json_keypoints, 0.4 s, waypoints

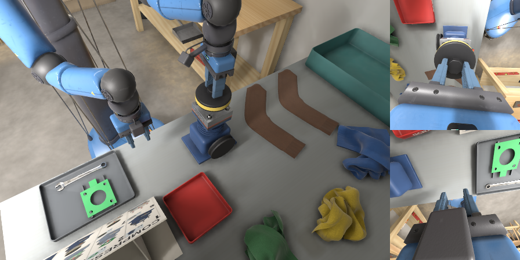R 491 -225 1011, 0 0 -100, -45 -89 0, 40. L 640 -38 1144, 0 0 -100, -80 59 0, 36. Base. Camera 827 -452 1589, -29 49 -82, 86 51 0
{"right": {"points": [491.6, -224.7, 1130.6, 504.8, -198.2, 1010.5, 478.1, -251.5, 1010.7]}, "left": {"points": [639.8, -37.5, 1264.1, 617.1, -21.0, 1144.1, 662.1, -54.3, 1144.1]}, "base": [0.0, 0.0, 0.000]}

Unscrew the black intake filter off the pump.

{"right": {"points": [491.2, -224.6, 1131.0, 503.8, -197.7, 1011.0, 477.6, -251.2, 1011.1]}, "left": {"points": [638.0, -35.4, 1265.2, 628.1, -38.5, 1145.2, 647.8, -32.8, 1145.1]}, "base": [0.0, -0.6, 0.000]}
